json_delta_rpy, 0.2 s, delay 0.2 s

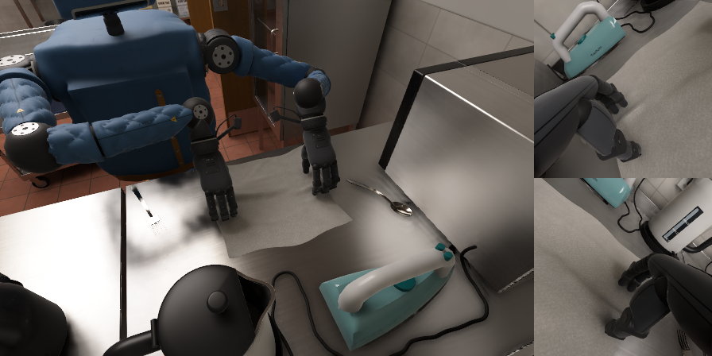R 459 150 16, 1 0 -100, 100 -2 1, 60, tips 17 7 123, 27 83 125, 6 84 124, -16 84 121. L 464 387 16, 1 0 -100, -100 3 -1, 62, tips 17 -7 123, 27 -85 125, 6 -84 124, -16 -84 121. Camera 903 107 553, -65 23 -72, 34 94 -1

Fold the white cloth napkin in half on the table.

{"right": {"grip": 0.48, "thumb": {"thumb_x": 0.0, "thumb_y": 1.7, "thumb_z": 0.0}, "index": {"index_x": -0.3, "index_y": -2.6, "index_z": 0.0}, "middle": {"middle_x": 0.0, "middle_y": -3.0, "middle_z": -0.1}, "ring": {"ring_x": 0.3, "ring_y": -3.1, "ring_z": 0.0}}, "left": {"grip": 0.50, "thumb": {"thumb_x": 0.0, "thumb_y": -2.1, "thumb_z": 0.0}, "index": {"index_x": -0.2, "index_y": 3.3, "index_z": -0.1}, "middle": {"middle_x": 0.0, "middle_y": 2.9, "middle_z": 0.0}, "ring": {"ring_x": 0.3, "ring_y": 3.1, "ring_z": 0.0}}}
